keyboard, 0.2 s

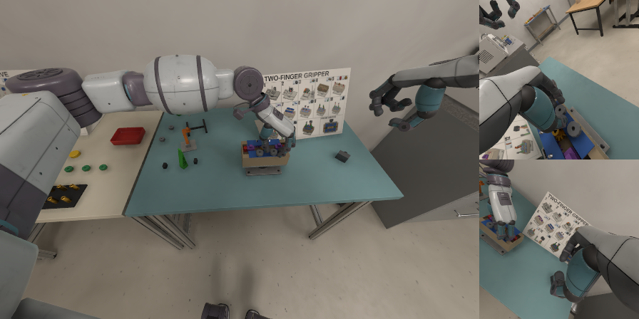R 382 260 347, 0 100 0, -26 0 97, 13, tips 24 34 133, 26 82 135, 9 54 93. L 126 430 399, 0 100 -1, -97 0 24, 27, tips 21 -34 153, 33 -82 155, 9 -82 154. Base. Head 11 51. Camera 560, 0 77 63, 100 0 0

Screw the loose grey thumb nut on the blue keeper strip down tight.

L> f1 q8
